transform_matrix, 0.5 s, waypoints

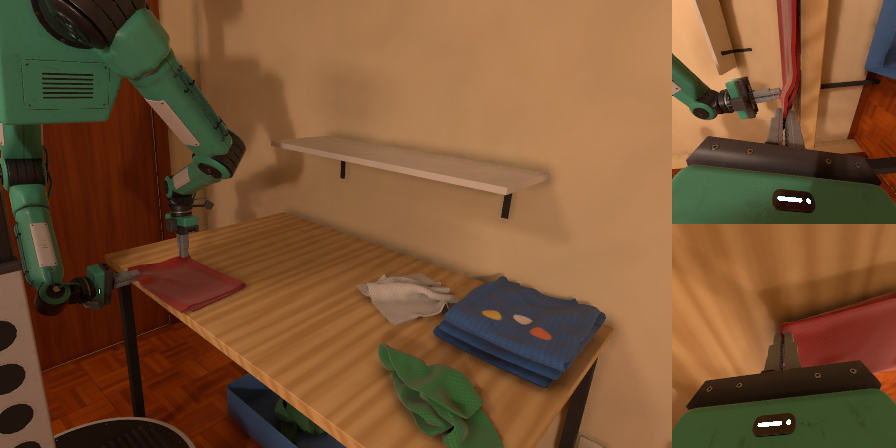R 396 162 40, -6 -10 -99, 5 -99 10, 3. L 230 131 25, 100 7 -4, -6 25 -97, 5. Base. Camera -230 -1058 584, 70 64 -32, 69 -72 4
right matrix: 0.997 0.055 -0.062 0.396 0.048 -0.994 -0.102 0.162 -0.067 0.099 -0.993 0.040; gripper: 0.003
left matrix: 0.060 -0.060 0.996 0.230 -0.965 0.252 0.073 0.131 -0.256 -0.966 -0.042 0.025; gripper: 0.005
base: 0.000 0.000 0.000

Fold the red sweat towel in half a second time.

right matrix: 0.996 0.057 -0.063 0.402 0.051 -0.994 -0.102 0.161 -0.068 0.098 -0.993 0.083
left matrix: 0.025 -0.067 0.997 0.235 -0.807 0.588 0.059 0.138 -0.591 -0.806 -0.039 0.060; gripper: 0.004
